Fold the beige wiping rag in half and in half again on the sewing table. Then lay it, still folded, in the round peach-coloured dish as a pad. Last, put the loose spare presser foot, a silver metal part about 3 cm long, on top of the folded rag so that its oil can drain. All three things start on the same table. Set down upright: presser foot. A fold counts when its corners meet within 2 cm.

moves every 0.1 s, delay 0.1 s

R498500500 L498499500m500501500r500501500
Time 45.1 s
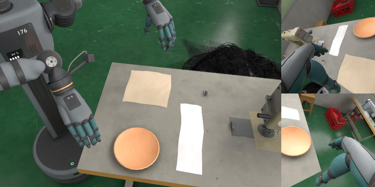C550 R460646340500600500560500420096t515488623i521606624m504606625r487607622l472604602e387591324 L515629424500600500440500580096t515512623i521394624m504394625r487393622l472396602e459587494

L497505500500498500500t500494501i500506501m500506500r500506500l500504502
L496515499500495500500t500489501i500511501m500512500r500512500l500509504
L496526498500492500500t500489501i500512501m500512500r500512500
R499499500 L495534498500491500500t500488500i500512500m500512500r500512500
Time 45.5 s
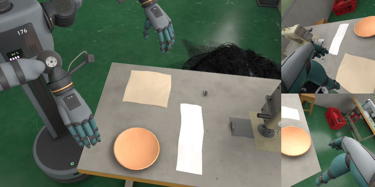C550 R460646340500600500560500420096t515488623i521606624m504606625r487607622l472604602e387591324 L514634423500600500436500577086t515504624i521403626m504402625r488402622l472402605e458586494

L493539498500492500500t500488500i500511500m500512500r500512500l501505503
L493542497500492500500t500488500i500511500m500512500r500512500l501510503
L493543497500492500500t500487500i500511500m500512500r500512500l501513503
L493544497500492500500t500495500i500502500m500501500r500505500l500510501
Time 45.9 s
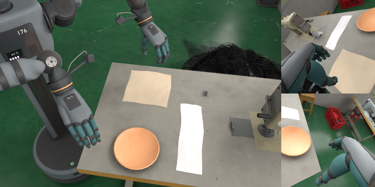C550 R460646340500600500560500420096t515488623i521606624m504606625r487607622l472604602e387591324 L512652422499600500426499568058t515490624i521417626m504417625r488417622l473411609e459583493

L493543497500492500500t501483498i500508499m500503499r500504500l500507500
L494543497500492499500t500499500i500504500m500504500r500503500l500503500
L496541498501492499500t500498500m500505500l500503500
L497536498500492499500t500498500i500502500m500501500
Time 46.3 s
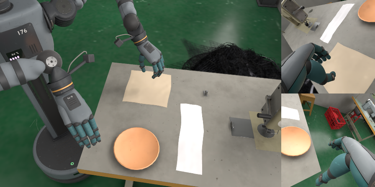C550 R460646340500600500560500420096t515488623i521606624m504606625r487607622l472604602e387591324 L510672421498600500419499559041t516480624i521424625m504422625r488423622l473420609e467589490

L498529499500492499500t500501500i501500500m500501500
L498521500500492500500i500499500
L498512500500494500500i500499500
hold
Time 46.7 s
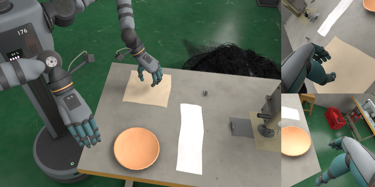C550 R460646340500600500560500420096t515488623i521606624m504606625r487607622l472604602e387591324 L509683420498600500413498549042t515481624i521424625m504424625r488424622l473421609e473598487

L499500501
hold
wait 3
L498499501
hold
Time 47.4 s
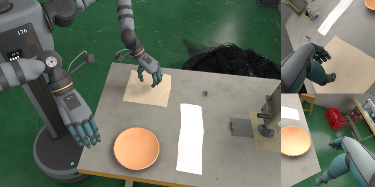C550 R460646340500600500560500420096t515488623i521606624m504606625r487607622l472604602e387591324 L509684420499600500412498548043t515482624i521424625m504424625r488424622l473421609e474598487

hold
L498501500
Rt500506501i500494501m500494500r500494500l500496502 L499508500
Rt500511501i500489501m500488500r500488500l500491504 L500515500
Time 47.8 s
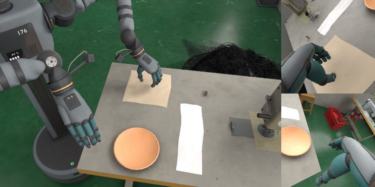C550 R460646340500600500560500420096t515488623i521606624m504606625r487607622l472604602e387591324 L509685420499600500412499548043t515482624i521424625m504424625r488424622l473421609e474598487

Rt500511501i500488501m500488500r500488500 L500515500
Rt500512500i500488500m500488500r500488500 L499511500
Rt500512500i500489500m500488500r500488500l501495503 L499507501
Rt500512500i500489500m500488500r500488500l501491503 L498504500
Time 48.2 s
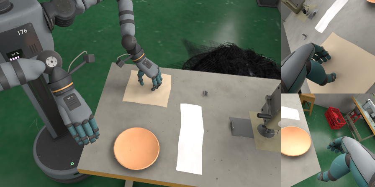C550 R460646340500600500560500420073t515502624i521590626m504591625r488591622l472596606e387591324 L509690420499600500412499548042t515482624i521425625m504425625r488424622l473421609e477601485

Rt500513500i500489500m500488500r500488500l501487503 L495503496501501500500
Rt500502500i500499500m500500499r500495500l500490501 L491503491501504501500
Rt500506500i500498500m500499500r500496500l500492500 L487503487501505501500m500499501
R499500501t500501500i500496500m500496500r500497500l500498500 L485503484501505501500
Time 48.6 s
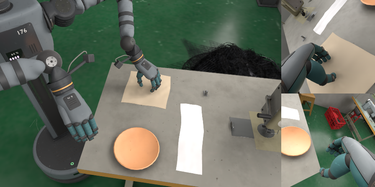C550 R460646340500600500560500420053t515513624i521581626m504582625r488579622l473582609e387591325 L508690418500600501414499551042t515482624i521425625m504425625r488424622l473421609e478602484

R503503505501497499500t500503500i500495500m500495501l500497500 L484503483500505501500
R507507510501493498500t500503500i500496500m500495500 L484503483500506501500
R512512515501492498500t500504500m500500499 L484503483501506501500i501499501
R516515519502492498500t500508499i500496499m500499499 L485503483501505502500m500498501
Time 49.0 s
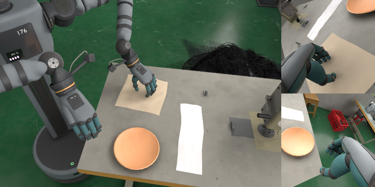C550 R463649343501600501565500424045t515517624i521576626m504577625r488577622l473579609e388593325 L502690410500600500418500557042t515482624i521425625m504425625r488424622l473421609e480605481

R518516521502492498500t500501500i500499500m500499500 L487503486500505502500
R517517522502492498500 L488503489500505501500i500498501
R516518521502493498500i500502500 L491498494501503501500
R516517521502493498500t500498500i500501500 L495492499
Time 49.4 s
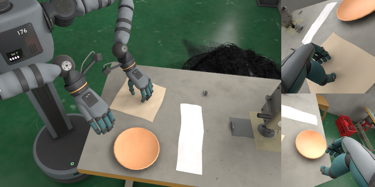C550 R471656352503600505574501433041t515519624i521575626m504576625r488577622l473579609e394598328 L498690404500600500422500563043t515482624i521424626m504424626r488424622l473421609e483608478

R516517521502492498500 L500485505498497501500
R515518522502492498500e514522510 L502482511496493501500i500501499m500501499
R514518522501492497500e511530510 L504485517495491502500
R513518522501492497500e510534510 L505490521495490502500i500501499e483488517
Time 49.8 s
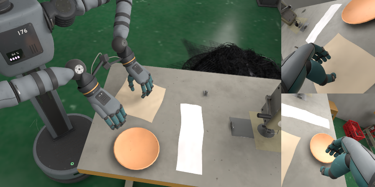C550 R479665362504600508581501442043t515518624i521576625m504576625r488577622l473579609e401605332 L499684407498600497418500557043t515482624i521424626m504424625r488424622l473421609e480604482

R513519522502493498500e508535512 L506494524496490501500
R513520522502493498500e508530514 L507497525496491501500
R512520521502492497500e509523515 L507500525495491501500
R511521521502492497500e506525515 L507502524495491501500
